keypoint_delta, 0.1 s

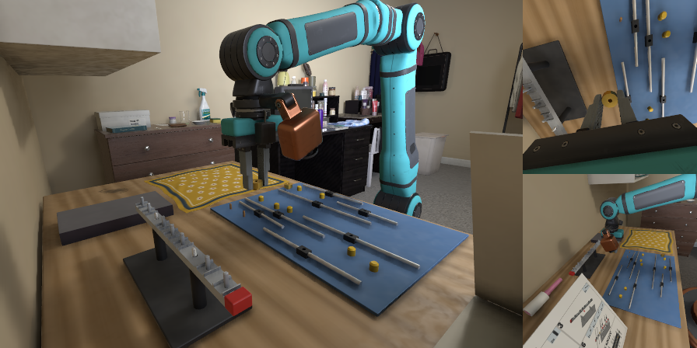R -16 157 507, 0 100 0, 79 0 62, 26. Base. Camera 303, -1 27 96, 100 3 0

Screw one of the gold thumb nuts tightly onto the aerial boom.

R469497434519499514479499482 B500500500
